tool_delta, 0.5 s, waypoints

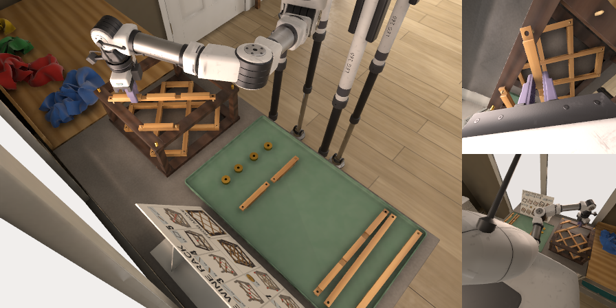R -322 738 695, 0 100 0, 1 0 100, 15. Base. Camera 934, -3 84 54, 100 4 0

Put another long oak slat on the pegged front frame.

R501507503500500500485
